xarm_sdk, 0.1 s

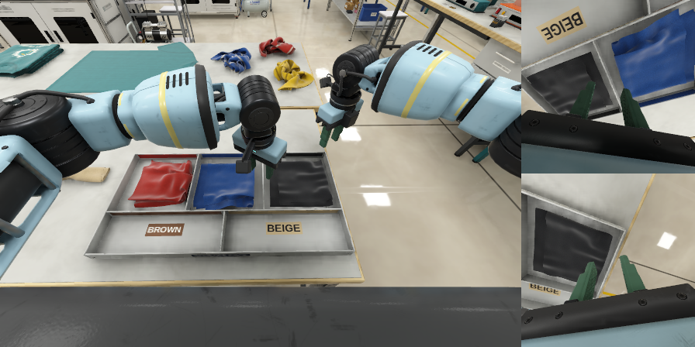R 606 -202 953, 1 -1 -100, 56 -83 1, 38. L 492 -1 953, 11 -3 -99, 54 84 3, 41. Base. Head 0 52. Camera 161 0 1361, 62 0 -79, 0 -100 0
right.set_servo_cartesian([605.8, -201.6, 952.9, 179.5, -0.1, 33.7])
right.set_gripper_position(294)
left.set_servo_cartesian([492.5, -0.6, 952.7, 178.1, 6.4, 147.2])
left.set_gripper_position(319)
base.move(0.0, 0.0, 0.0)
head.move(0.0, 52.0)

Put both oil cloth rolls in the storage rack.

right.set_servo_cartesian([599.8, -204.6, 954.9, 179.5, -0.1, 42.7])
right.set_gripper_position(317)
left.set_servo_cartesian([502.7, 37.3, 953.7, 177.9, 5.0, 138.1])
left.set_gripper_position(350)
base.move(0.1, 0.1, 0.0)
head.move(-0.1, 52.0)
